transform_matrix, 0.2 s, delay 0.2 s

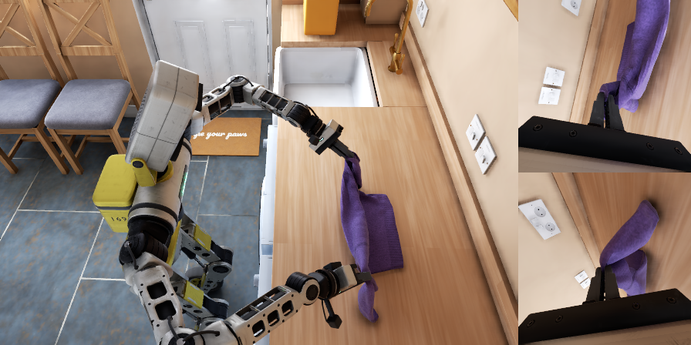R 599 -227 1077, 79 36 -49, -53 1 -85, 4. L 604 192 1076, 78 -38 -49, -53 0 -85, 5. Base. Camera 387 -644 1998, -6 64 -77, 100 4 -4
right matrix: 0.301 -0.533 0.791 0.599 -0.932 0.012 0.363 -0.227 -0.203 -0.846 -0.493 1.077; gripper: 0.004
left matrix: -0.322 -0.530 0.785 0.604 -0.926 0.003 -0.378 0.192 0.198 -0.848 -0.491 1.076; gripper: 0.005
base: 0.000 0.000 0.000

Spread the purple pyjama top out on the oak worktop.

right matrix: 0.294 -0.590 0.752 0.544 -0.928 0.011 0.371 -0.226 -0.227 -0.807 -0.545 1.031; gripper: 0.005
left matrix: -0.312 -0.595 0.741 0.549 -0.921 -0.002 -0.389 0.192 0.233 -0.804 -0.548 1.030; gripper: 0.000
